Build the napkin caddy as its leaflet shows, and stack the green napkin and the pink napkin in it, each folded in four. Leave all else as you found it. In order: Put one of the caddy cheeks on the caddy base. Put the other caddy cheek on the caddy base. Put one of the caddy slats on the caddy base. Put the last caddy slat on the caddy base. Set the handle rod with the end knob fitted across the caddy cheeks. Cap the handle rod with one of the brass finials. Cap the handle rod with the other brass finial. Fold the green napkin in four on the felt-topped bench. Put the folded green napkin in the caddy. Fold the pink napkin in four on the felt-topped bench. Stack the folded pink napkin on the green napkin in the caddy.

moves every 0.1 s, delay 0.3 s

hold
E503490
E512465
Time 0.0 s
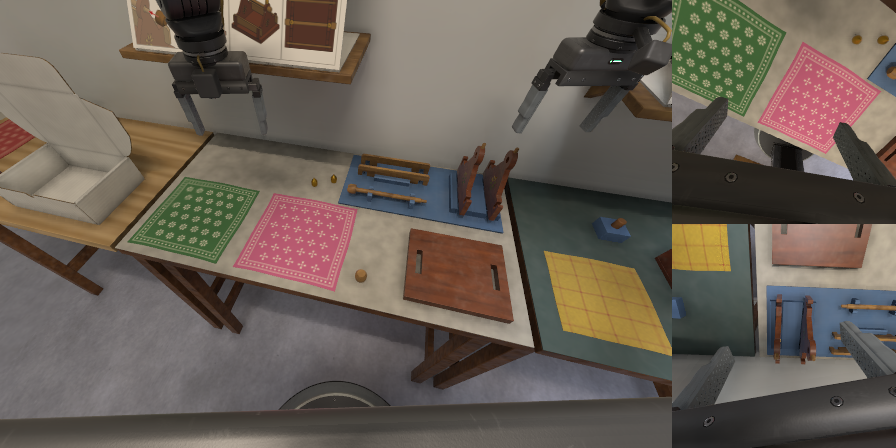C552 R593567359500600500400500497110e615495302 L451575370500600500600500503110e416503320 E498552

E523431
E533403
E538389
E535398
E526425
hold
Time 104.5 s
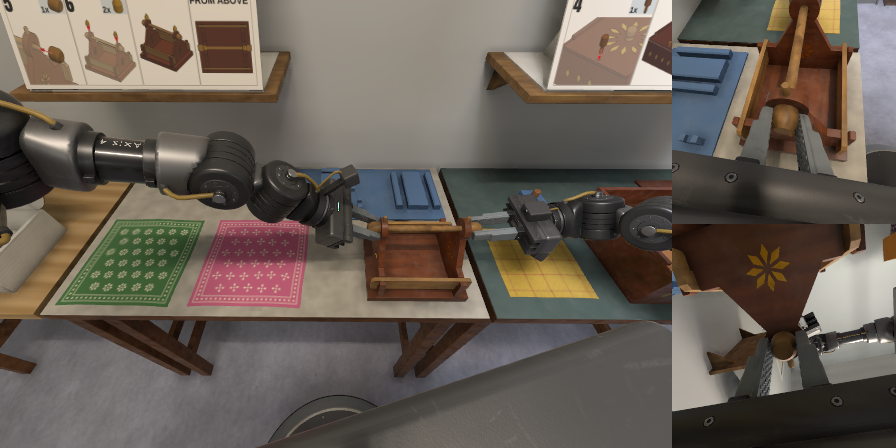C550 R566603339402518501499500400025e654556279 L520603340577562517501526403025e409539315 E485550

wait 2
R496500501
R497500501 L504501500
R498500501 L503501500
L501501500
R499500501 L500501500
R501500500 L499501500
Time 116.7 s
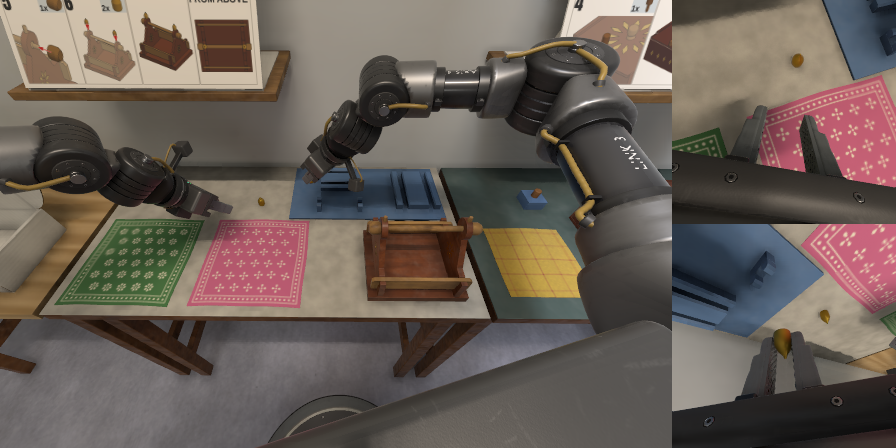C550 R485607383454582534440500420017e577540350 L433617369529582549586500449036e373535293 E485550

R544481482499490499500 L512508515e516505513
R544481481499490500500 L512510514e515508512
R543480481499489500500 L511509515e516507512
R542481482500489500500 L512508515e516509512
R540482483500490500500 L512507514
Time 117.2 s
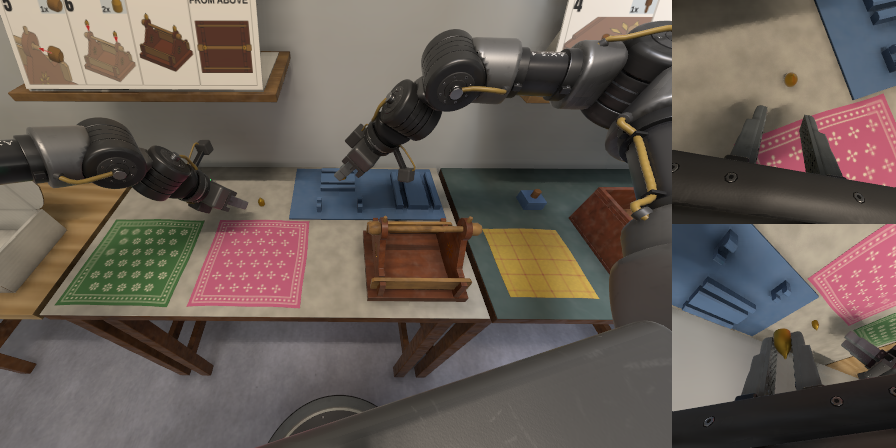C550 R505597375449582527453500412017e600534343 L439621376529582549586500449036e380538300 E485550

R540483483500490500500 L509506511
R541483483499490500500 L505504509
R540483482499490500500 L503502505
R537486482500491500500
R531491483500492499500
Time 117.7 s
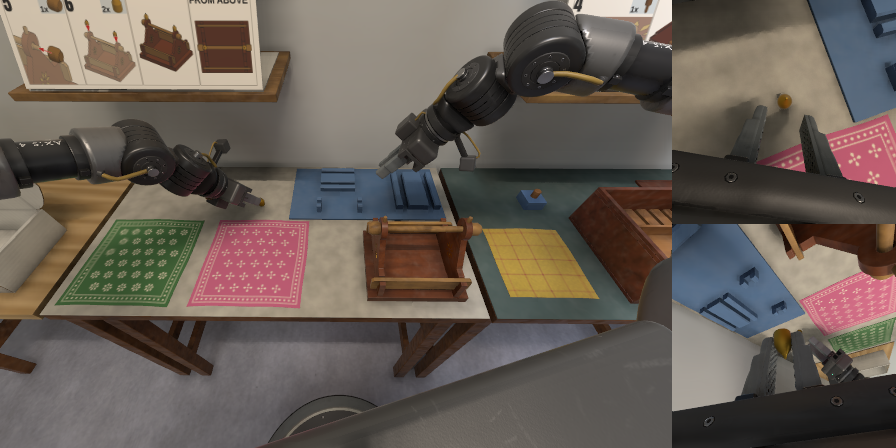C550 R528588365445582517471500404017e624533327 L445625384529582549586500449036e389542306 E485550

R526496484500493499500
R522500483499494500500
R521502481499495500500
R521503480500495500500
R521502481500495500500
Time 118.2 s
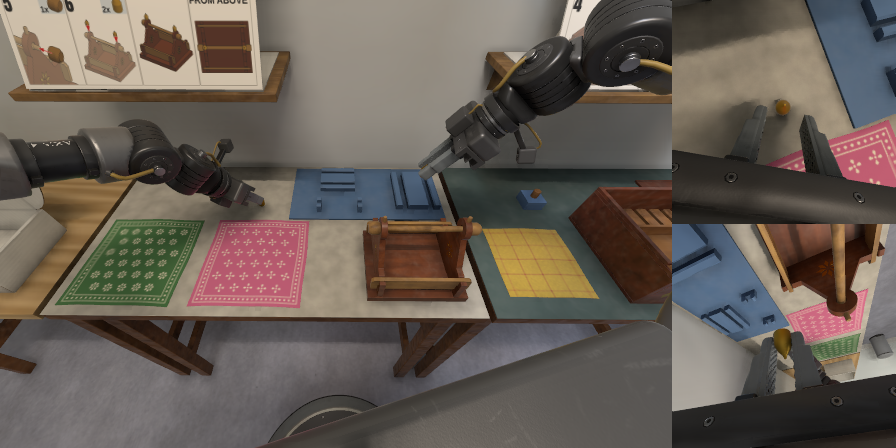C550 R544583357443582510484500401017e635535315 L446626385529582549586500449036e389543306 E485550

R520502480500495500500
R520501480500495500500
R521500480500495500500
R521499481499495500500
R516501485
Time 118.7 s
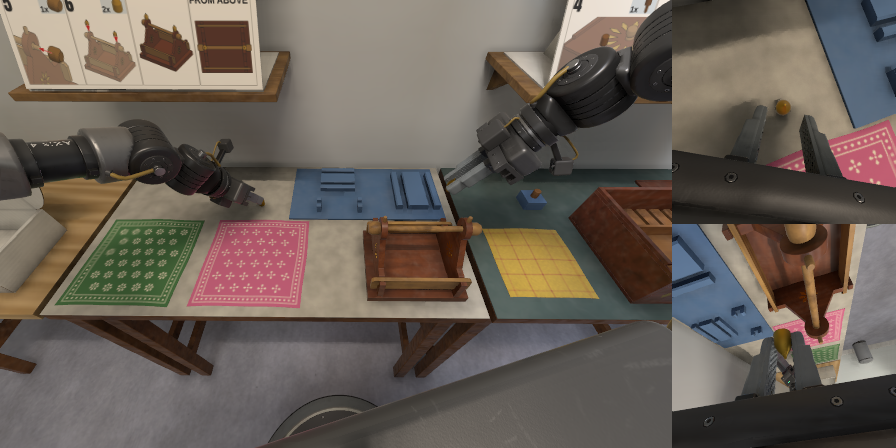C550 R554584347442582505493500400017e643540305 L446626385529582549586500449036e389543306 E485550

R510504490500498499500
R505506495500499499500
R502507497
R500509499
R500510500
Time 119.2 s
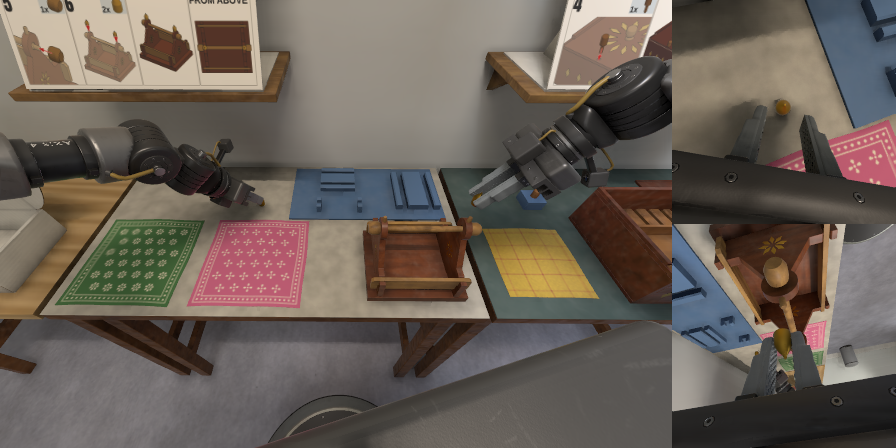C550 R562584340442582501498500400017e647543298 L446626385529582549586500449036e389543307 E485550

R500509500
R500507499
R500505499
hold
hold
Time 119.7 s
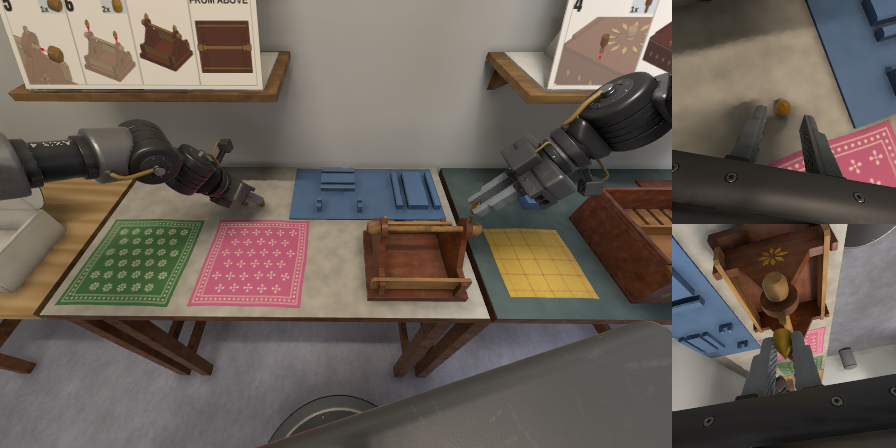C550 R562589339443582501499500400017e647544297 L446626385529582549586500449036e389543306 E485550

hold
R499500500 L500502501500500500503
R498501499 L501505503
L502507504
R499501499 L503507504500500500495
R499501499 L503507504
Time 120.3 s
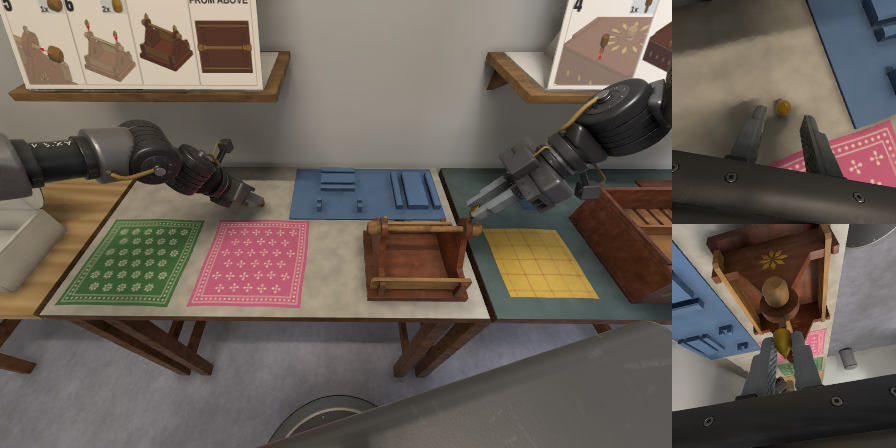C550 R562590339443582501499500400017e648545297 L446626385529582549586500449039e389543307 E485550

L502507504
R499500499 L502507504500500500505
L501506504
R499501500 L502506504
R500502500 L503507504
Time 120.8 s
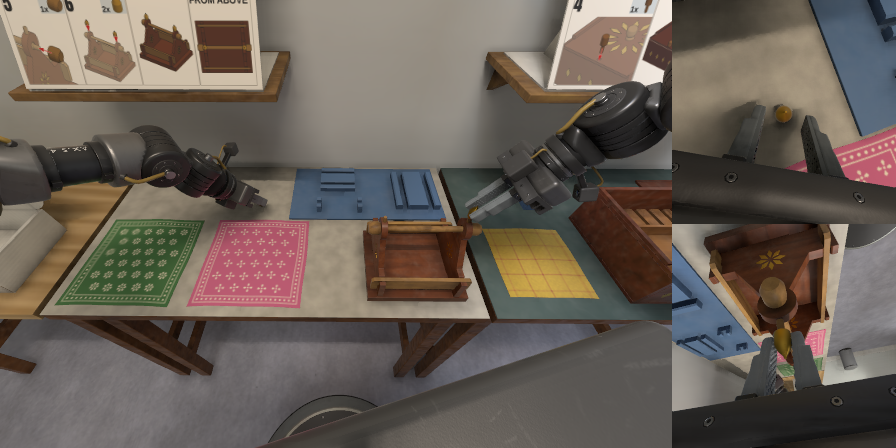C550 R562591338443582501499500400017e647545297 L447630387529582549586500449039e392546308 E485550

R500503500 L503507504
R501503500 L502505504
R500503500
R500502499 L500501501501500500503
R500502499
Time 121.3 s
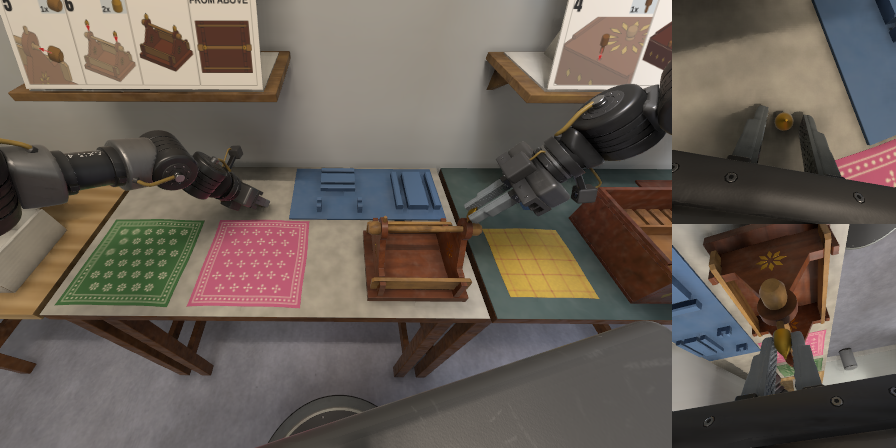C550 R562592338443582501499500400017e647545297 L448633389529582549586500449034e394549309 E485550

R500503499 L500500499500500500496
R500504500 L500499500
R500504500
R500503500
R500503500
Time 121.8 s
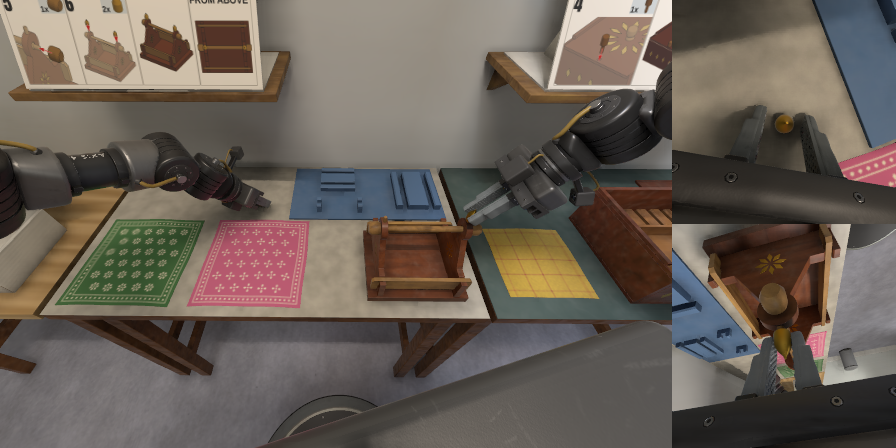C550 R562593338443582501499500400017e648545297 L449634389529582550586500449033e395550310 E485550

R500503499
R500504499
R500505499
R500506498
hold
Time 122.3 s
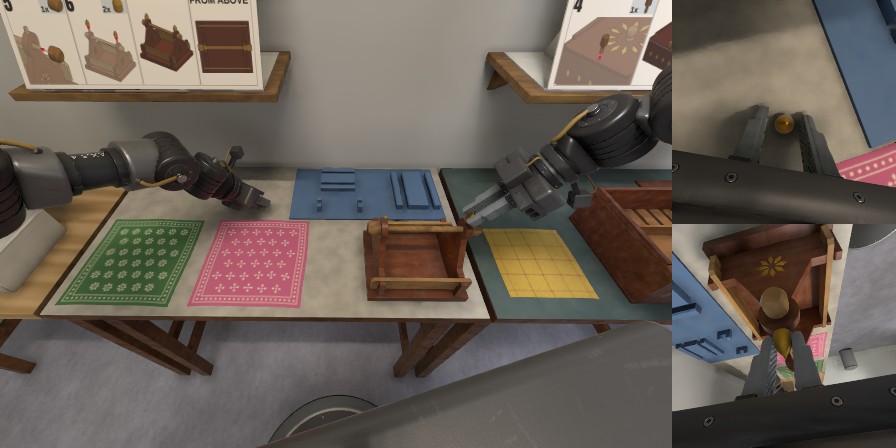C550 R562594339443582501499500400017e648546297 L449634390529582549586500449032e395550310 E485550

hold
L500500500
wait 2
L501500500500500500495
R500504498 L502501500500500500492
R500503498
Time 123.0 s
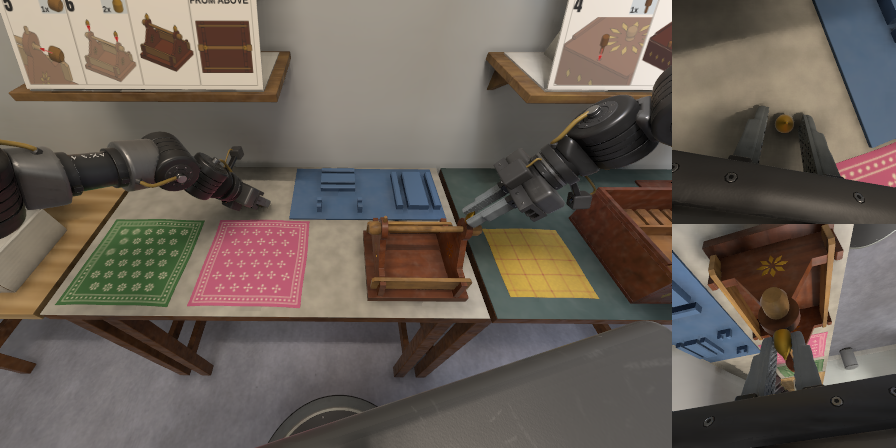C550 R562594339442582502498501400017e648546296 L449634390529582550586500449032e395550310 E485550

R500502498 L501500501500500500497
R500501498
L500499500500500500497
R500500498
R499499498 L500500499500500500497
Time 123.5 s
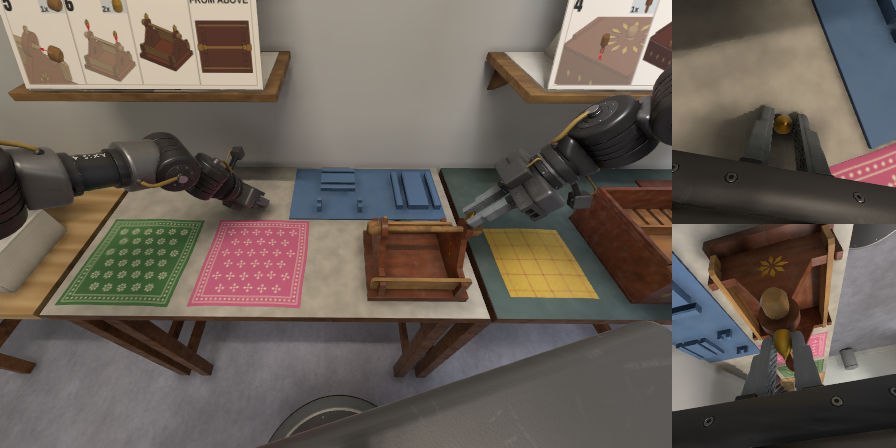C550 R562594338442582501498500400017e648546296 L449634390529582549586500449021e395550310 E485550

R499498499
R499497499 L500500499500500500497
hold
hold
hold
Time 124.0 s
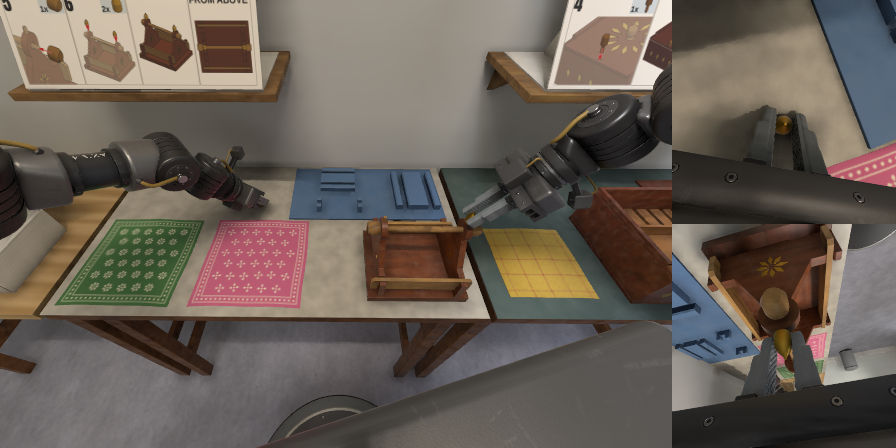C550 R561594338443582501499500400017e648546296 L449634389529582549586500449018e395550310 E485550

L500500500500500500490
hold
hold
hold
hold
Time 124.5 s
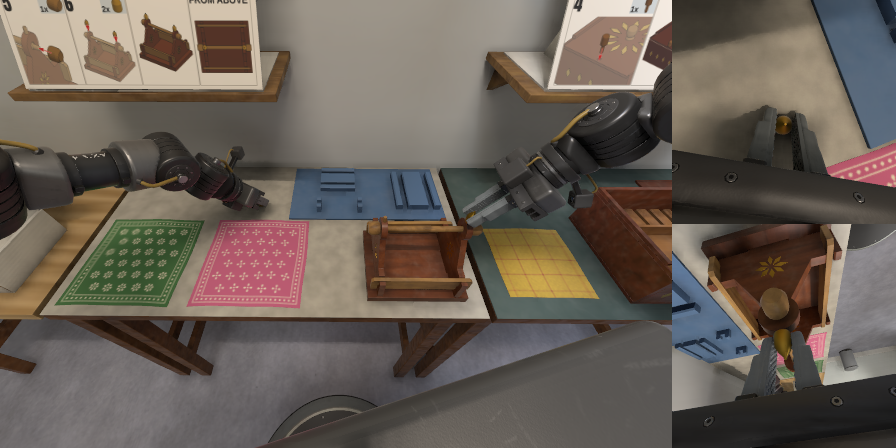C550 R561594338443582501499500400017e648546297 L449634390529582549586500449017e395550310 E485550

hold
R500501500
R499502501
R499503501
L500499500
L499496499
R500501500500500500519 L499491499
R500500500 L499488499
L499486499e499487499
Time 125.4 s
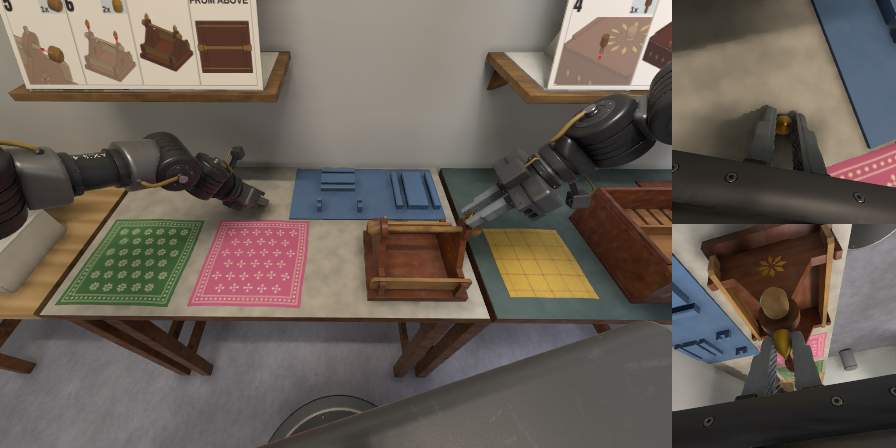C550 R561594338443582501499500400017e648546297 L449634390529582549586500449017e395550310 E485550

L500487497500501500500
L502487494500502500500
L507486489500505500500
L513483483500508500500
R503496500 L518480477500511500500
